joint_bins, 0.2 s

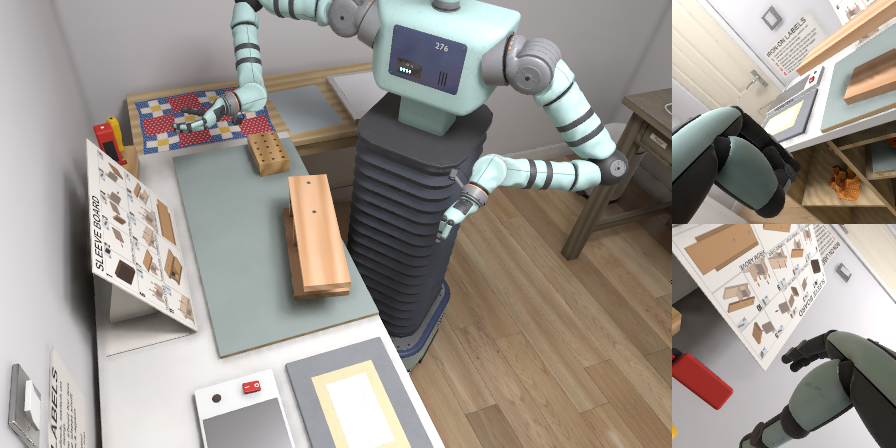R joints 11 91 -53 122 -17 -82 68, 412 -507 1087, 52 -85 -5, 85 52 6, 78, tips 12 -6 104, 18 84 105, 3 85 105. L joints -5 55 -38 140 7 -68 86, 332 202 977, 34 -13 -93, -93 7 -35, 0, tips 18 -37 68, 14 -41 105, 5 -37 62. Torso joints 377. Base. Camera 1216 393 1867, -63 -33 -70, -51 86 5

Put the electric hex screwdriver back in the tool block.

122 133 130 140 132 118 129 248 128 128 128 128 128 128 128 128 128 128 128 128 128 128 128 128 0 128 128 128 128 128 128 128 128 128 128 128 128 128
